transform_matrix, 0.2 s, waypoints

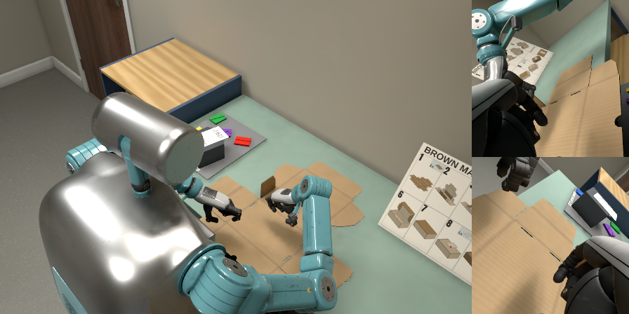R 481 -26 69, 0 -3 -100, 5 100 -3, 28, tips 16 17 106, 16 77 108, 6 44 74. L 342 73 77, 18 -25 -95, -55 78 -31, 28, tips 16 -17 106, 16 -76 108, 6 -44 75. Base. Camera -238 -596 1146, 50 54 -67, 73 -68 0
right matrix: -0.999 0.053 0.000 0.481 0.053 0.998 -0.029 -0.026 -0.001 -0.029 -1.000 0.069; gripper: 0.028; thumb: 0.016 0.017 0.106; index: 0.016 0.077 0.108; middle: 0.006 0.044 0.074
left matrix: -0.818 -0.547 0.177 0.342 -0.575 0.778 -0.252 0.073 0.000 -0.307 -0.952 0.077; gripper: 0.028; thumb: 0.016 -0.017 0.106; index: 0.016 -0.076 0.108; middle: 0.006 -0.044 0.075
base: 0.000 0.000 0.000

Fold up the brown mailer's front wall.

right matrix: -0.999 0.036 0.002 0.478 0.036 0.999 -0.037 -0.025 -0.003 -0.037 -0.999 0.004; thumb: 0.016 0.016 0.107; middle: 0.006 0.043 0.073
left matrix: -0.817 -0.531 0.222 0.303 -0.576 0.755 -0.314 0.054 -0.001 -0.385 -0.923 0.031; gripper: 0.027; thumb: 0.017 -0.017 0.106; index: 0.016 -0.077 0.107
base: 0.000 0.001 0.000
